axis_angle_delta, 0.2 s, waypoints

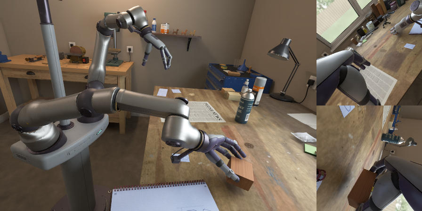R 843 -122 967, 86 -13 -49, 10 99 -8, 82, tips 16 -2 137, 27 97 138, 5 97 138, -16 94 134. L 419 205 1188, 0 0 -100, -100 -1 0, 106, tips 17 12 136, 28 -115 137, 6 -116 138, -18 -116 134. Camera 735 -618 1365, -30 86 -41, 93 35 6

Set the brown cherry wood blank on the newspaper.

right position: -2.1 3.8 0.4; rotation: -0.05 -0.11 0.99 4.0; gripper: 6.7; thumb: -0.1 1.4 0.2; index: -0.1 -1.1 0.0; middle: 0.0 -0.9 -0.1; ring: 0.0 0.0 0.0
left position: -1.0 4.2 0.0; rotation: 0.00 0.00 1.00 3.5
